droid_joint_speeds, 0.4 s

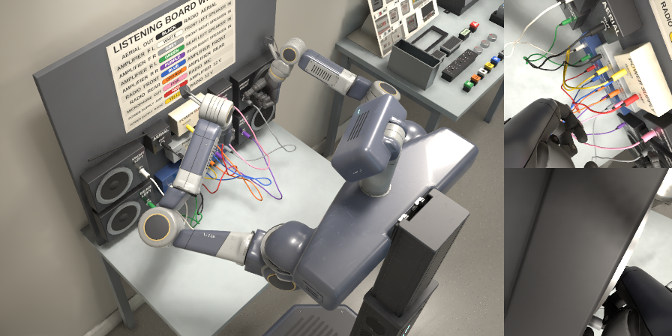R joints 44 77 -67 66 87 -84 122, 628 -204 269, 30 85 -43, 0 -45 -89, 8, tips 16 31 106, 18 62 109, 7 45 62, -10 43 55, -22 42 51. L joints 25 94 -59 92 87 -91 164, 513 -14 424, 29 -85 -43, -13 -48 87, 13, tips 17 -27 106, 17 -67 108, 6 -44 74, -10 -40 66, -22 -39 60. Torso joints 570. Base. Camera -272 718 1571, 42 -45 -79, -71 -70 2

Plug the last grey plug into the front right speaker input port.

[0.25, -0.18, -0.07, 0.61, -0.37, 0.30, 0.66, 0.92, 0.000, 0.000, 0.000, -0.003, 0.001, -0.001, 0.000, 0.000, 0.000, 0.000, 0.000, 0.000, 0.000, 0.000, 0.000, 0.00, 0.00, 0.00, 0.00, 0.00, 0.00, 0.00, 0.86, 0.000, 0.000, 0.000, 0.000, 0.000, 0.000, 0.000, 0.000, 0.000, 0.000, 0.000, 0.000, 0.000, 0.000, 0.000, 0.000, 0.000, 0.000, 0.000]
